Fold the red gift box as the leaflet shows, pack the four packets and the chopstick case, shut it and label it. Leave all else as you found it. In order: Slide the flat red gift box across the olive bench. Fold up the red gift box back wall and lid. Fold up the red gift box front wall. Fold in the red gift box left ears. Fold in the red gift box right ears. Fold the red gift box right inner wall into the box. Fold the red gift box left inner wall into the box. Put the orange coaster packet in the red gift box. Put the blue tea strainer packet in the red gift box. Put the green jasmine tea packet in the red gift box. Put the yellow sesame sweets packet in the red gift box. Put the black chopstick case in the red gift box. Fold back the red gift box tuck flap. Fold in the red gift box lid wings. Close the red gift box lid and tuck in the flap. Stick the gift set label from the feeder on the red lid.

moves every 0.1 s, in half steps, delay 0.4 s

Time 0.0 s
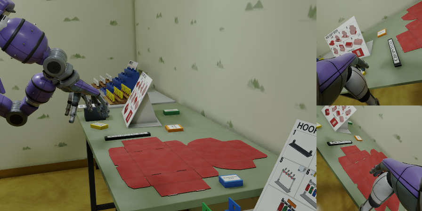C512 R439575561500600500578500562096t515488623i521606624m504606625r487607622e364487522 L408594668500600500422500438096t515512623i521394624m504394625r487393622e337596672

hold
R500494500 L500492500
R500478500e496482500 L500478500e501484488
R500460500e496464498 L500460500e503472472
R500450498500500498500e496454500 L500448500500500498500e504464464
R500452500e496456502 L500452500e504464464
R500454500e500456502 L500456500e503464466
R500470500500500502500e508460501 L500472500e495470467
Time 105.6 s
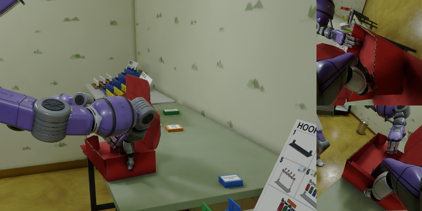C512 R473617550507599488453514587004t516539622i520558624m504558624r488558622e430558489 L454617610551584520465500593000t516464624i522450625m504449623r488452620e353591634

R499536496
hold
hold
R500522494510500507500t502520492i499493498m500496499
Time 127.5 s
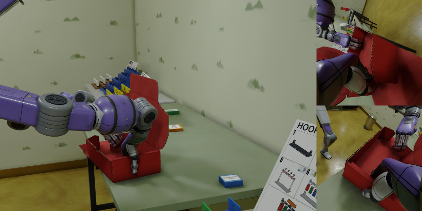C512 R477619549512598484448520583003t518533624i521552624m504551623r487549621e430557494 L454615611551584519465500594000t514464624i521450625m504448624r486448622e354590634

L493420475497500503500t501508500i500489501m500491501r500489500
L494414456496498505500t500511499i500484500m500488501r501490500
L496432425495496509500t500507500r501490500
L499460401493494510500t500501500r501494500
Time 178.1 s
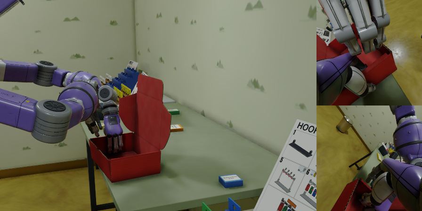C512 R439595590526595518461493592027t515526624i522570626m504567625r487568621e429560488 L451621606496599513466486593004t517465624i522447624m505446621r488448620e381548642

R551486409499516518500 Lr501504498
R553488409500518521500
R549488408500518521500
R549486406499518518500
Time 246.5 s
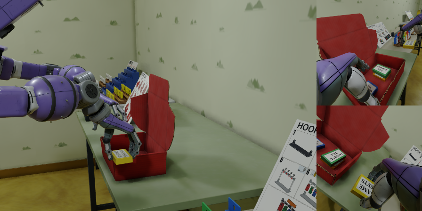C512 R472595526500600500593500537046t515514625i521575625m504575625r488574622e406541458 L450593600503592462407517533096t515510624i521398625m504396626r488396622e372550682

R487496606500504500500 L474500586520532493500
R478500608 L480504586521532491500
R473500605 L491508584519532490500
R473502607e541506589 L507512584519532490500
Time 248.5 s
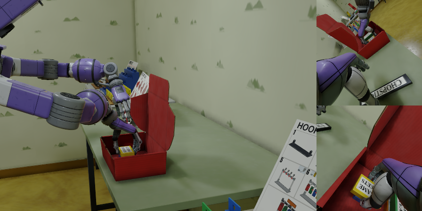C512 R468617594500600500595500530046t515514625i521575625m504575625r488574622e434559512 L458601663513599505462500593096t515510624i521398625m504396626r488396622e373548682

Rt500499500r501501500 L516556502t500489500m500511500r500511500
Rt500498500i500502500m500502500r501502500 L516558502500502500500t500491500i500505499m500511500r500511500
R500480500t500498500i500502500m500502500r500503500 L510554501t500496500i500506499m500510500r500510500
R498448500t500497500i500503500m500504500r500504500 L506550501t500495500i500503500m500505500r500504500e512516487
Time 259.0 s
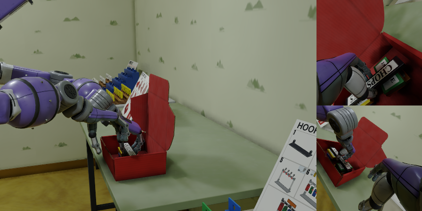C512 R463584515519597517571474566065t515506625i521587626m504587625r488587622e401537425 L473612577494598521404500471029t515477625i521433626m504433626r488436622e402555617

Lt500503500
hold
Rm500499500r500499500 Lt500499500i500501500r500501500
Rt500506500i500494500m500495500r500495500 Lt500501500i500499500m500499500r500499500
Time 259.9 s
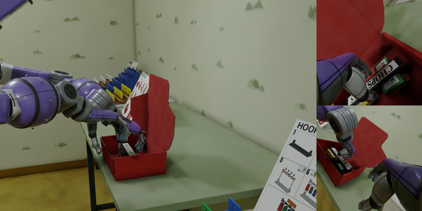C512 R463584515519597517571474566056t515511625i521582626m504583625r488583622e401537425 L473612577494598521404500471046t515484625i521423626m504423625r487423622e402555617

Rt500502500i500499500
Rt500508499i500495499m500496499
Rt500497500i500503500m500499500 L498482499
Ri500502500 L497454501
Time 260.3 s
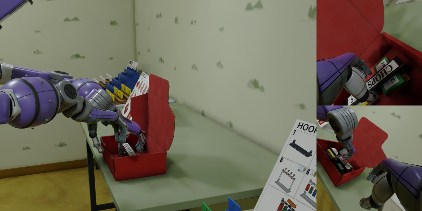C512 R463584515519597517571474566048t515515624i521577625m504580625r488579622e401537425 L473612577494598521404500471047t515484625i521422626m504423625r487422622e402555617

L493430508499502497500e499462523
L484418518499504497500e490456537
L463430538496510492500e468468567
L439456558493516489500e440484596
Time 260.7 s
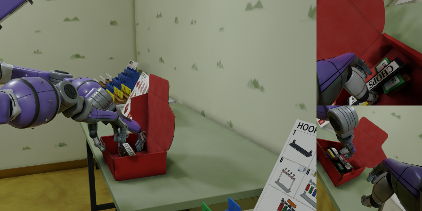C512 R463584515519597517571474566044t515518624i521577625m504577625r488579622e401537425 L473607577494598521404500471047t515484625i521422626m504423625r487422622e403553618

R508486520501504498500 L426474573492518487500e415496609
R519466544502510494500 L424480579492520485500e396498609
R527450567504514493500 L424484579490520484500e382496599
R532442577504516493500 L430482574490520484500e374492586
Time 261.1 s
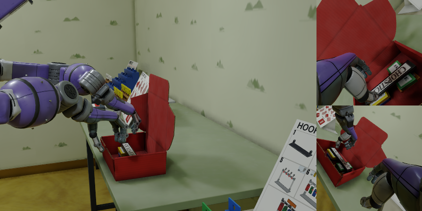C512 R463585515519597517571474566046t515516624i521577625m504578625r488579622e401537425 L465593585501598518403505478047t515484625i521422626m504423625r487422622e396546632

R534436578504518493500 L429480576490520484500e360486575
R534436576505518491500 L426480581492520485500
R531440575505518491500 L431480583492520485500
R529440579505518491500 L437482585490522484500
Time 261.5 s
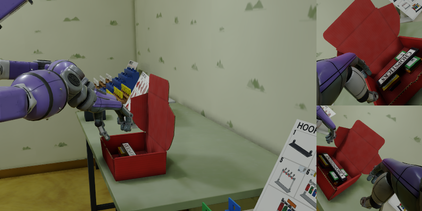C512 R468575528525595518575470558046t515516624i521577625m504578625r488579622e413538434 L450588601515598511402516491047t515484625i521422626m504423625r487422622e371545653

R528438576503518490500 L446486577492520487500
R527432574503518490500 L453484567494516487500
R528428576505518491500e543466594 L469488545494510492500
R531430581505518491500e536458598 L487496521
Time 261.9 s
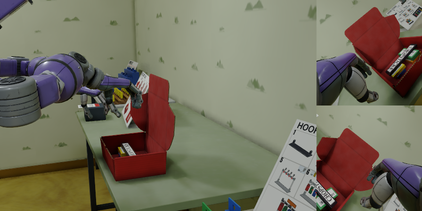C512 R476561545533593517581463546046t515516624i521577625m504578625r488579622e428537451 L436584618528596501404528506047t515484625i521422626m504423625r487422622e338541664

R536440579505516491500e527466599 L501500504
R541450574504512493500
R550466568502508494500
R557478564501504496500
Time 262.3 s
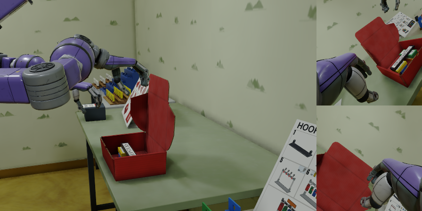C512 R482546561540590515584457534046t515516624i521577625m504578625r488579622e438531471 L429582628534594495407534512047t515484625i521422626m504423625r487422622e322537663

R559490557
R559492551501500498500e499492561
R540496532e497492535
hold
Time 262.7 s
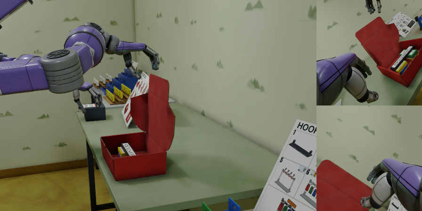C512 R493538576544589514584454527046t515516624i521577625m504578625r488579622e441527490 L429582628534594495407534512047t515484625i521422626m504423625r487422622e322537663

R504500499
hold
hold
R501516498
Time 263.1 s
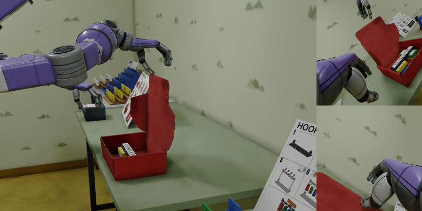C512 R501537584545588514584453527046t515516624i521577625m504578625r488579622e440525499 L429582628534594495407534512047t515484625i521422626m504423625r487422622e322537663

R503536499
R505550497
R504554499
R503538499
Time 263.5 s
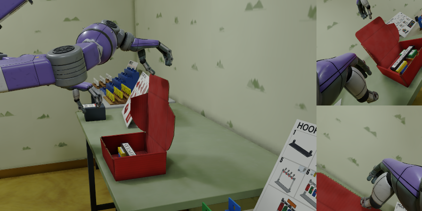C512 R501538583545588514584453527046t515516624i521577625m504578625r488579622e441526498 L429582628534594495407534512047t515484625i521422626m504423625r487422622e322537663

R500514500
hold
hold
Rt500501500i500499500m500499500r500499500
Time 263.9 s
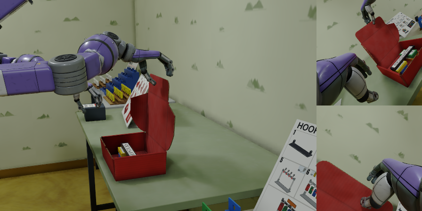C512 R502548583545588514584453527046t515516624i521577625m504578625r488579622e441532497 L429582628534594495407534512047t515484625i521422626m504423625r487422622e322537663

Rt500505500i500495500m500495500r500495500
hold
Ri500495500m500495500r500494500
Rt500503500i500495500m500495500r500494500
Rt500503500i500495500m500495500r500494500
Rt500503500i500495500m500495500r500494500
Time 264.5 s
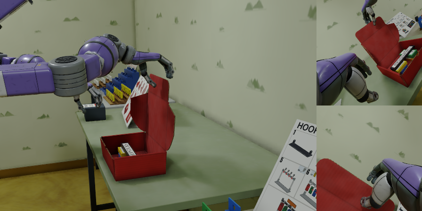C512 R502548583545588514584453527041t515519624i521575625m504575625r488576622e441532497 L429582628534594495407534512047t515484625i521422626m504423625r487422622e322537663

Rt500503500i500495500m500495500r499494500
Rt499503500i500495500m500495500r499494500
Rt499504500i500495500m500495500r500494500
Rt500504500i500495500m500495500r500494500
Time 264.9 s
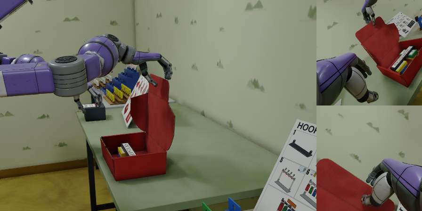C512 R502548583545588514584453527031t515523624i521568625m504569625r488568622e441532497 L429582628534594495407534512047t515484625i521422626m504423625r487422622e322537663

Rt500504500i500495500m500495500r500494500
Rt500504500i500495500m500495500r500494500
Rt500504500i500495500m500495500r500494500
Rt500505500i500495500m500495500r500495499
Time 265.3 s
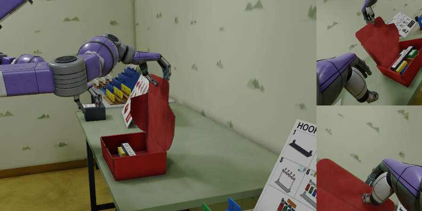C512 R502548583545588514584453527021t515526624i521562625m504563625r487561622e441532497 L429582628534594495407534512047t515484625i521422626m504423625r487422622e322537663

Rt500505500i500495500m500495500
Rt500505500i500495500m500495500
Rt501509498i500495498m500498499
Rt502522491i499489494m501496496r501496499
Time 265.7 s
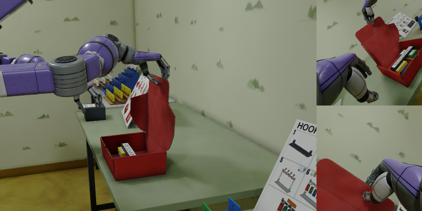C512 R502548583545588514584453527010t515531624i521556626m504556625r487554622e441532497 L429582628534594495407534512047t515484625i521422626m504423625r487422622e322537663

Rt504533484i498483491m501493495r501494498
Rt504532483i499484491m501492495r501494497
Rt504531484i498482491m500490495r501493497
Rt504530485
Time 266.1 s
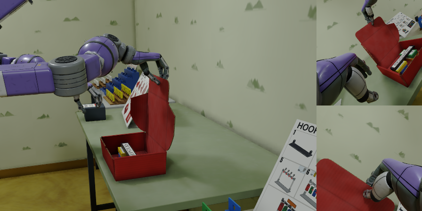C512 R502548583545588514584453527002t515534625i521552625m504552625r487553622e441532497 L429582628534594495407534512047t515484625i521422626m504423625r487422622e322537663

Ri500481491m501490496
Rm502491496r502493497
hold
hold
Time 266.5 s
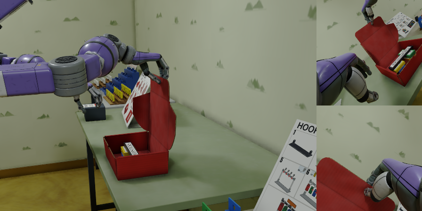C512 R502548583545588514584453527000t515538623i519551624m503551624r487552622e441532497 L429582628534594495407534512047t515484625i521422626m504423625r487422622e322537663

hold
hold
R498498499
hold
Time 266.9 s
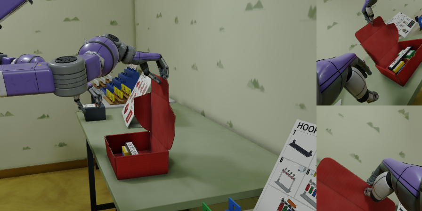C512 R502548583545588514584453527000t515538623i520551624m504551624r488551622e441532497 L429582628534594495407534512047t515484625i521422626m504423625r487422622e322537663

hold
R488504498505502485500
R475510494510502470500e501522471
R467516492512500464500
R465522491512500464500
R467532492512500464500
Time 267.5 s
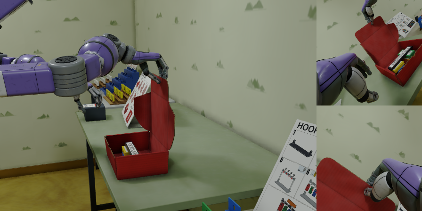C512 R502548583545588514584453527000t515538623i520551624m504551624r488551622e441532497 L429582628534594495407534512047t515484625i521422626m504423625r487422622e322537663

R469540492511500466500
R473548491510500468500e494550487
R479554493510502468500t504529485r500495497e492550493
R487558496510502468500e490554499
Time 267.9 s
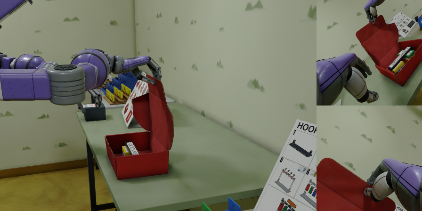C512 R495549581567571521567429522000t515538623i520551625m504551624r488551622e441540489 L429581628534594495407534512047t515484625i521422626m504423625r487422622e322537663

R491558495511500466500e489554503
R491560495511500466500e487554508
R494558498511502466500e486554517
R502556501511502466500t504530484m501491495r501497499e485550527
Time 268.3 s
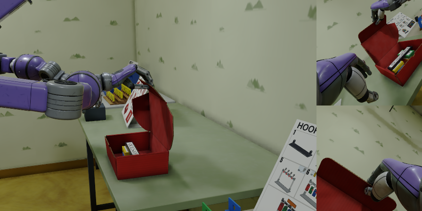C512 R490554580582552526549414516000t515540622i520552625m504552625r488552622e440547487 L429581628534594495407534512047t515484625i521422626m504423625r487422622e322537663

R508554502510500468500e486544531
R508544502507500477500
R506528502503500490500
R501500498496500511500
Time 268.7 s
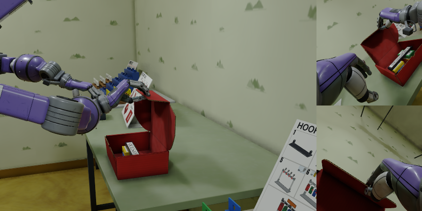C512 R488563579593523529522403507000t515539623i520551625m504551624r487551621e437560490 L429582628534594495407534512047t515484625i521422626m504423625r487422622e322537663

R497478497490500530500
R499464497488500538500
R504460501488500538500t504532483i500482491m499491496r500498499
R510460503487500540500e514450488
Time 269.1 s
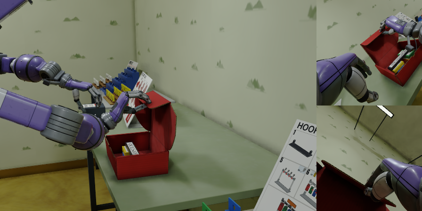C512 R489568579595507530507400502000t515538623i520551625m506553624r488551621e436563493 L429582628534594495407534512047t515484625i521422626m504423625r487422622e322537663

R514462502488500538500e513448492
R518460504488500538500e511448497 L500500500
R518466504489500534500e509454499
R511480504493500521500
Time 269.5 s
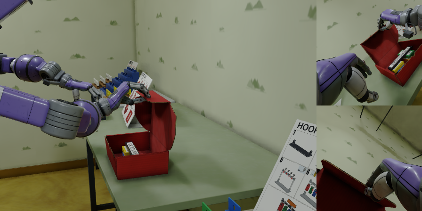C512 R488561579591530529529405509000t515539623i520551625m505551624r488551621e437558488 L429582628534594495407534512047t515484625i521422626m504423625r487422622e322537663

R504492501
hold
hold
hold
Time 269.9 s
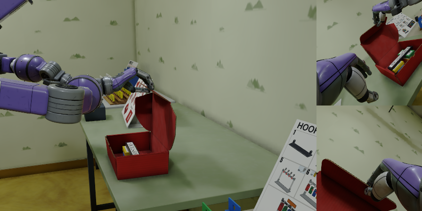C512 R492554580578557524555418518000t515539623i519551625m504551625r488552621e440546488 L429582628534594495407534512047t515484625i521422626m504423625r487422622e322537663

Rt504528486i501483491m501493496 L509494499490488499500m500499500
Rt502513495i501492497m501497498r500499500 L517488499479476500500t500504500i500496500m500496500r500496500
Rt500499500i500501500m500501500r500501500 L521488498475472500500
R496498499r500501500 L524488497475472500500i500497500r500497500
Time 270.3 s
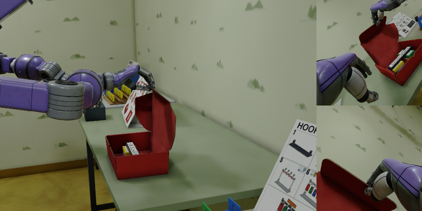C512 R492554580577558524556419518000t515539623i519551625m504551625r488552621e440546488 L429582628534594495407534512047t515484625i521422626m504423625r487422622e322537663

R483486495500502500500t500499500i499501500m499501500r500502500 L522488497477472501500
R471472486501506503500t500499500i500502500m500502500r500503500 L522486497477472501500
R461462464506506506500t500497500i500504500m500504500r500504500 L520486496475472500500
R462464442513504511500t500490500i500511500m500512500r500511500e496488448 L520488496475472500500
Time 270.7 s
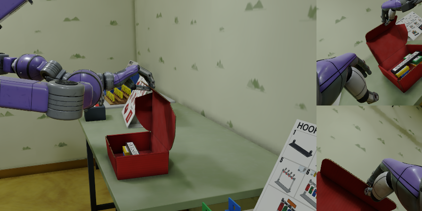C512 R492554580578558524556419518000t515538623i519553625m504553625r487552622e440546488 L433579627535593487406534492053t515487625i521419626m504419625r487418622e326538663

R479476422522500517500t500485501i501516500m500516500r500516500e488492420 L522488497477472501500
R495486410527496521500t500482501i501519500m500514500r500519500e476498398 L522488497477472501500
R501490404531494522500t500483501i502518501m500516501e465500388 L522488497475472500500
R502490408531494522500t500490500i501512500m500512500r500512500e457498392 L520488496477472501500
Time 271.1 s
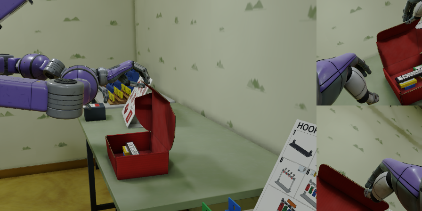C512 R486549576577559523558420515004t515536623i519555625m504555625r487555621e440545485 L437577626537590479410530469054t515488625i521419626m504419625r487418622e330539664

R501492412531494522500r500507500e449496398 L520488496477472501500e534500498
R504492415529494522500e443492404 L522486497477472501500
R510502421529494522500e440492413 L523486495477472501500
R521512433531494522500e444494432 L523486495475472500500
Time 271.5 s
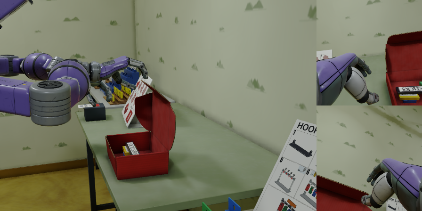C512 R483545556566564539570428500047t514515624i520578626m503576625r487576621e433544460 L443574625543585470420520444054t515488625i521419626m504419625r487418622e337541664

R541528450531496522500 L522486497475472500500
R557542466531496522500 L522488497476472503500
R573558481529496522500 L525488495476472503500
R585566490530496524500 L527488494475472500500
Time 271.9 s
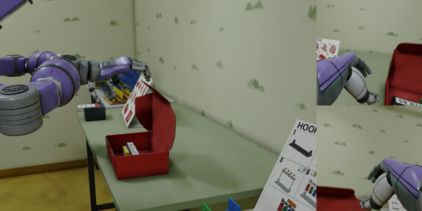C512 R484544541555564554579440490053t514513624i521582625m503581625r487582621e423542445 L447571624548581465432510428054t515488625i521419626m504419625r487418622e343540663

R587568496528498524500 L529488495477472501500
R584568500529498522500 L532490493477472501500
R575564501527498519500e526524538 L539492489477472501500
R563554499522498516500e521514532 L549494486477474501500
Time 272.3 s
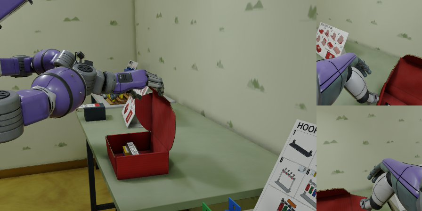C512 R497554534541557571590460481054t514512624i521582625m503581625r487582621e419546440 L453567623556573461451492413054t515488625i521419626m504419625r487418622e353542661

R536530499512500508500 L562504484485482500500
R512512502 L564512485
L541512490500498500500
R499500502 L514504496
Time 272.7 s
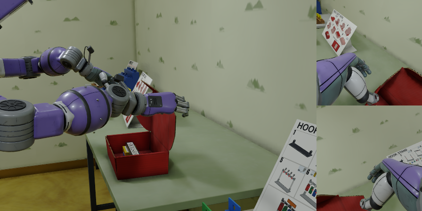C512 R513567534530547583595480477054t514512624i521582625m503581625r487582621e423551447 L461565621564567461470475408054t515488625i521419626m504419625r487418622e364543657

Le499494502
hold
hold
hold
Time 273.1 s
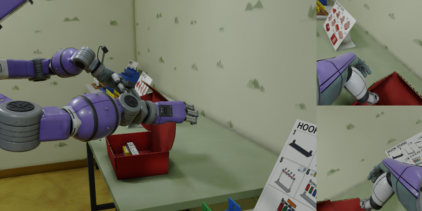C512 R516570534529545585596483476054t514512624i521582625m503581625r487582621e424552448 L471567618566565462475471408054t515488625i521419626m504419625r487418622e372545653

Le502522494
Le504546489
Le507556483
Le509558480
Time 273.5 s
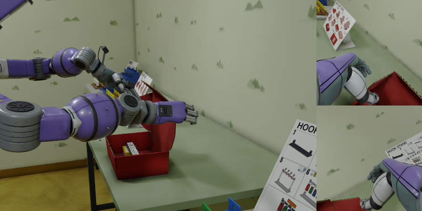C512 R516570534530545584595483476054t514512624i521582625m503581625r487582621e424552448 L471567618566565462475471408054t515488625i521419626m504419625r487418622e372544653

Le509556478
Le511556472
Le510556468
Le512554464
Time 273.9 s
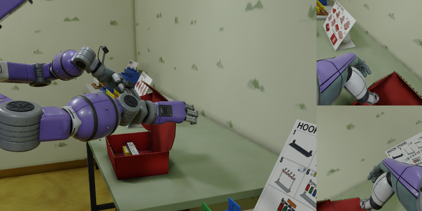C512 R516570534530545584595483476054t514512624i521582625m503581625r487582621e424552448 L471567618566565462475471408054t515488625i521419626m504419625r487418622e373554650

Le509538473
R500500500
hold
hold
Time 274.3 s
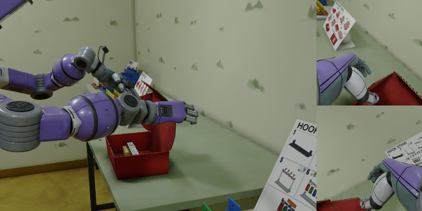C512 R516570534530545584595483476054t514512624i521582625m503581625r487582621e424552448 L471567618566565462475471408054t515488625i521419626m504419625r487418622e375566644

hold
hold
Re497518503
Re494534506
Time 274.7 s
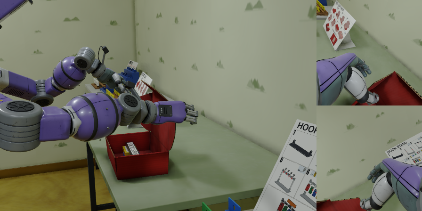C512 R516570534530545584595483476054t514512624i521582625m503581625r487582621e424552448 L471567618566565462475471407054t515488625i521419626m504419625r487418622e376568642

Re493540508
Re493540510
Re491544514
R500500500500500500500e492544518
Re491546522
